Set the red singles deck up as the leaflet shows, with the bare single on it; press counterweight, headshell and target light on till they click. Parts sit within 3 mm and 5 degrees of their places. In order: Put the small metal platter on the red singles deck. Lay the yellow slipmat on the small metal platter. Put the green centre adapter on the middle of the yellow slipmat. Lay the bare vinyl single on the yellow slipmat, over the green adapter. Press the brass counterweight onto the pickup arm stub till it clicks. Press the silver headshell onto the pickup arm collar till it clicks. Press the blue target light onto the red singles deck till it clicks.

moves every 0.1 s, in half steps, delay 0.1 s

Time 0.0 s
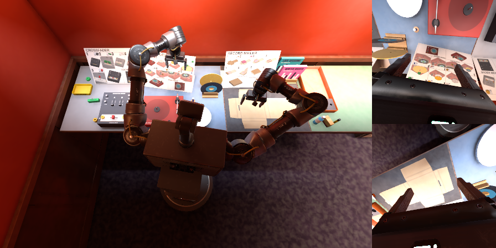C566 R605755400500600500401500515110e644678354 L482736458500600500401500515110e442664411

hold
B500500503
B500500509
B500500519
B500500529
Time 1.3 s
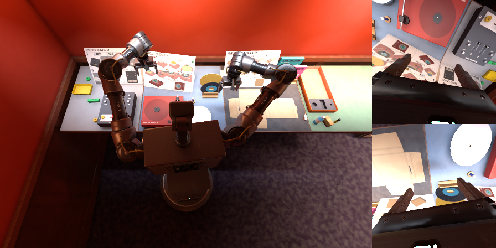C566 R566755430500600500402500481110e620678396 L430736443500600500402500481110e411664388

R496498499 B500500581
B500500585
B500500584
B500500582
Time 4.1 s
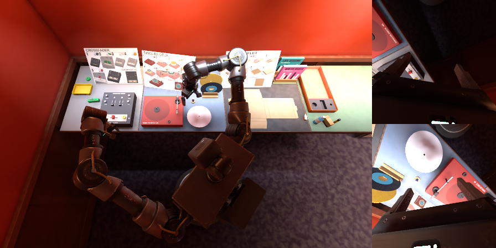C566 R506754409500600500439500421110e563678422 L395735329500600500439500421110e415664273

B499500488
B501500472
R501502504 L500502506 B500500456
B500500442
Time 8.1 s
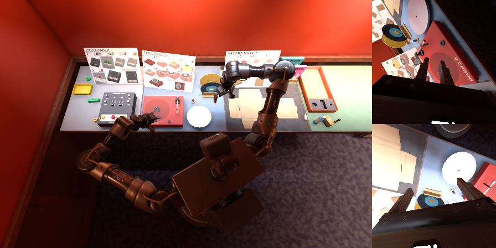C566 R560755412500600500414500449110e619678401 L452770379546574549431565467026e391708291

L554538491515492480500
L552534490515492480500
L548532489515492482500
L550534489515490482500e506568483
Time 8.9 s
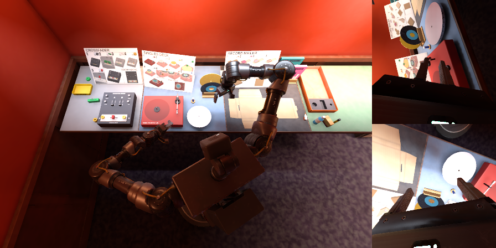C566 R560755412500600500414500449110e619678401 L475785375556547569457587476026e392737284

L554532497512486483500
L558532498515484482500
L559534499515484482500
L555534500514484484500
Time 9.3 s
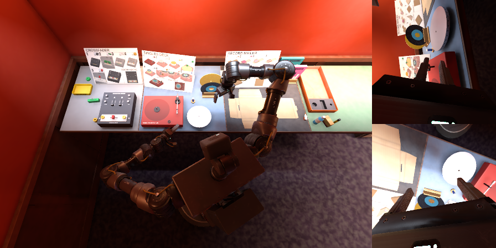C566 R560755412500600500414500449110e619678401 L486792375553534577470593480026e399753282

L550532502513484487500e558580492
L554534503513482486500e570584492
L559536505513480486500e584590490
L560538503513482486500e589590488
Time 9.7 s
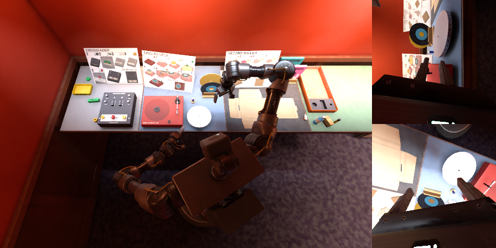C566 R560755412500600500414500449110e619678401 L496798375547522585482597485026e410770280

L552534507513482487500e588578490
L558538511515478488500e604576491
L567544514517474487500
L566546516517476487500
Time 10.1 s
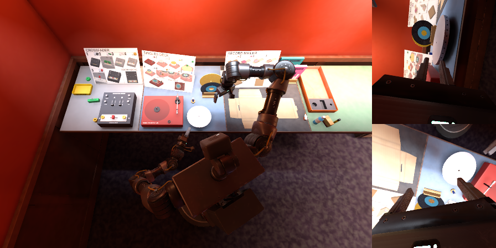C566 R560755412500600500414500449110e619678401 L508806377536510593492599492026e428787278

L557540517515478488500
L534524512509486492500
hold
hold
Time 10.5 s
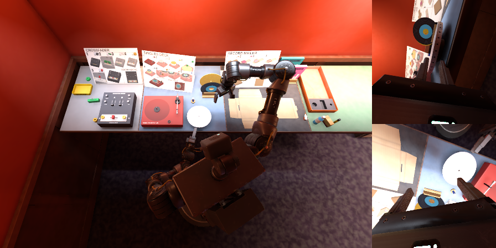C566 R560755412500600500414500449110e619678401 L517813379525500597500600500026e452797276

hold
hold
L507498522
L513496542
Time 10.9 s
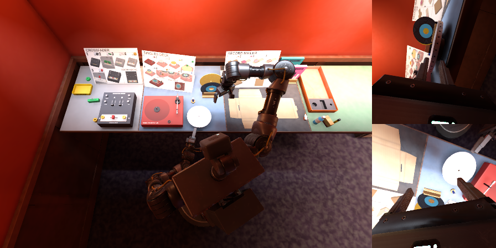C566 R560755412500600500414500449110e619678401 L517813379525500597500600500026e452798276

L516496554
L514498551e524492542
L512498544e521490539
L509500535e517492531
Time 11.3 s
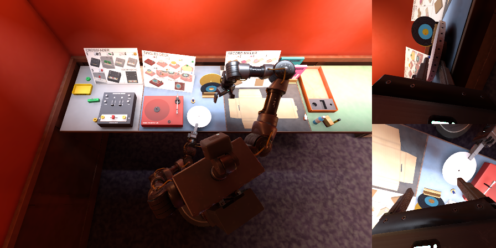C566 R560755412500600500414500449110e619678401 L520812388525500597500600500026e457797283

L504500520
hold
hold
hold
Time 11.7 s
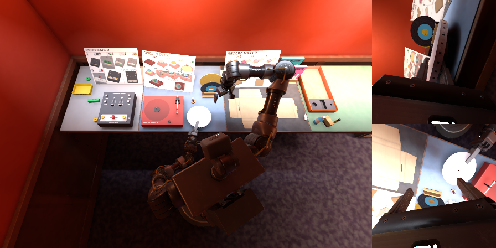C566 R560755412500600500414500449110e619678401 L521812393525500597500600500026e459795287

L500500500500500500474
hold
hold
hold
hold
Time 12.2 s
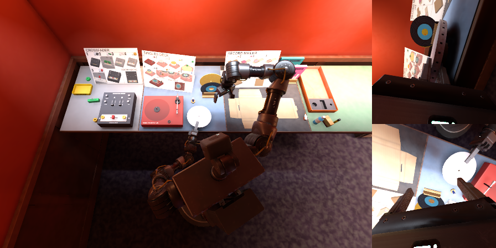C566 R560755412500600500414500449110e619678401 L521812393525500597500600500014e459795287

hold
L500496500
L500484500
L500470500
L500458500
L500452500
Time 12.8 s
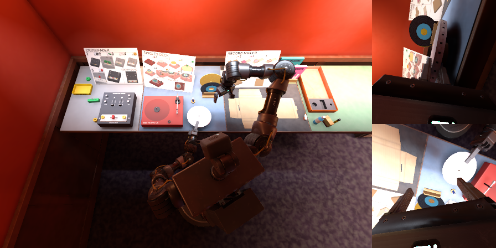C566 R560755412500600500414500449110e619678401 L521812393525503597499600498014e457795287

L503462499
hold
hold
hold
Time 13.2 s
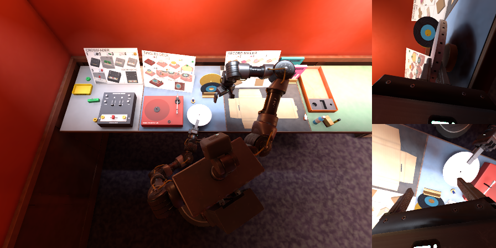C566 R560755412500600500414500449110e619678401 L521805393525503597499600497014e456795287

hold
hold
L499490497
hold
L501492498507500498500
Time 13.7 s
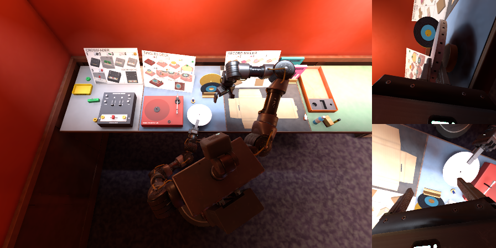C566 R560755412500600500414500449110e619678401 L521805393525503597499600497014e456794287

hold
hold
L499492497507500498500
L499488497
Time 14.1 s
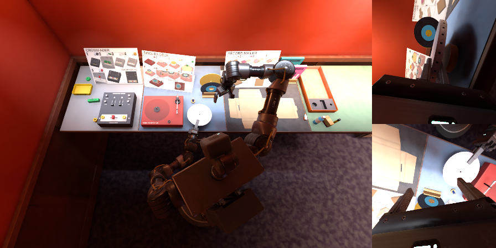C566 R560755412500600500414500449110e619678401 L521805393525502597499600498014e456795287

L489464501509498499500e487494508
L480438504
L472428507510498501500
L470436507508498501500
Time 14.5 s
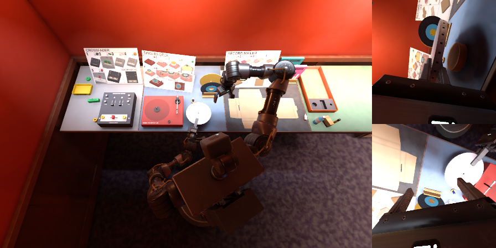C566 R560755412500600500414500449110e619678401 L519798394524501597499600499014e453793289

L466442506508498501500
L462444506509496499500
L456446506511496499500e463480509
L453448507e461478508
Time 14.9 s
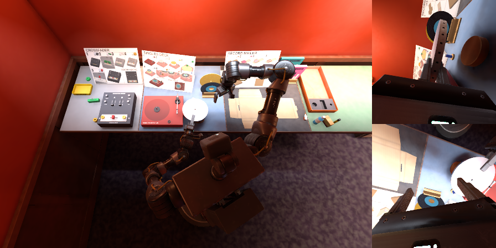C566 R560755412500600500414500449110e619678401 L512788396522500598498600501014e447791290

L449456506508496501500
L451464507
L450468504506496500500
L449468502506496500500
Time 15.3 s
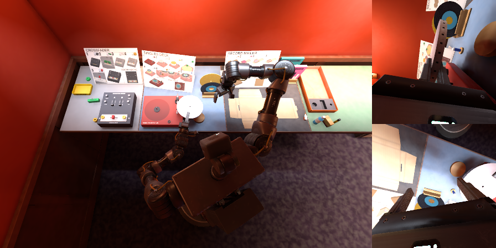C566 R560755412500600500414500449110e619678401 L502781397520499598497600502014e440787291

L447474501
L446478503506496500500
L441480505507494498500e462480494
L437482504507494498500e463480492
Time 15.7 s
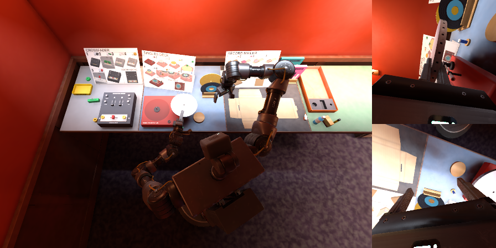C566 R560755412500600500414500449110e619678401 L491777398517499598497600502014e432784289

L437486504507494498500
L435492504506494500500
L440496503506494500500
L440500503506494500500
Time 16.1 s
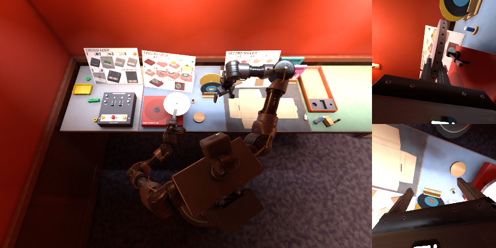C566 R560755412500600500414500449110e619678401 L479776400514498599497600502014e425780287

L442500502507494498500
L444502502507494498500
L442504504504492499500e477486488
L440506503504492499500e476484490
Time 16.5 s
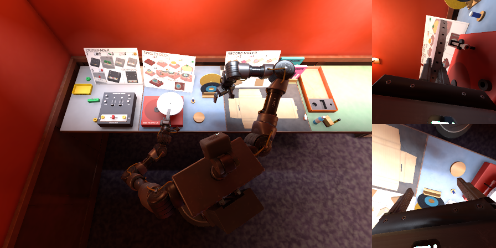C566 R560755412500600500414500449110e619678401 L469777400510498599498600503014e420778284

L438508502505492497500e479488487
L442512504507494498500e487496483
L442516504504494499500e491498484
L444518504504492499500e494500485
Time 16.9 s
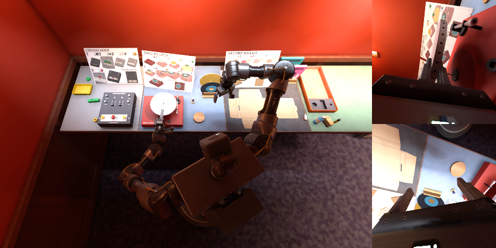C566 R560755412500600500414500449110e619678401 L457780402505498600499600502014e416775282

L446520503505492497500e498502489
L449520502505492497500e499504489
L458528499e503508491
L471534499506496500500e511514493
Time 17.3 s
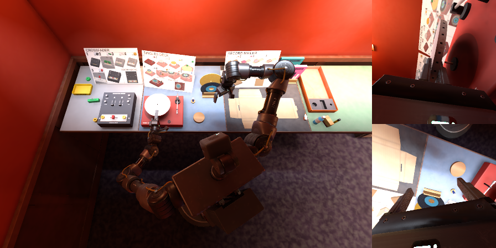C566 R560755412500600500414500449110e619678401 L445786403500499600500600501014e414774280

L486526497506498500500e512512496
Le507506498
hold
hold
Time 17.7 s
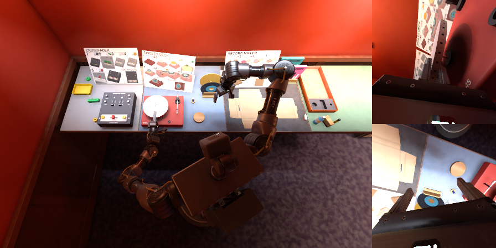C566 R560755412500600500414500449110e619678401 L442791403499499600500600501014e415776279

hold
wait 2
L503490499
hold
hold
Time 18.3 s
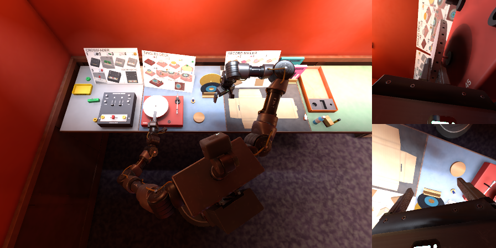C566 R560755412500600500414500449110e619678401 L442791403499499600500600501014e415776279

hold
L501500498504500499500
L498508499
L501514498502500501500
L501512498
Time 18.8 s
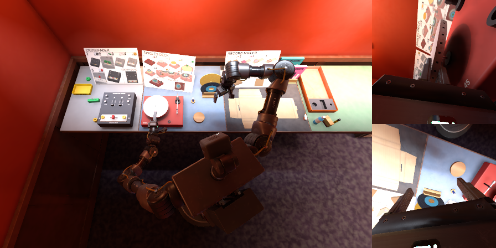C566 R560755412500600500414500449110e619678401 L442793403499499600500600501014e416776279

L503512499502500501500
L501514498502500501500
L501514498500500500500
L501514498498500499500
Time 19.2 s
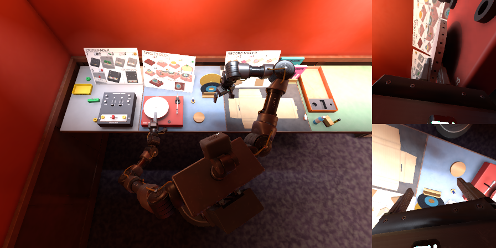C566 R560755412500600500414500449110e619678401 L442797403499502600500600498014e417777279

L499506497
hold
hold
L501490498502498501515
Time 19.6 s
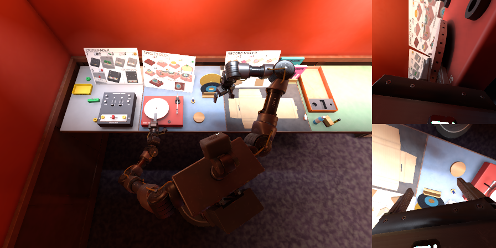C566 R560755412500600500414500449110e619678401 L442800403499506600500600494014e417777279

L501484498500498500510
hold
L500496494
L501498484500500500500
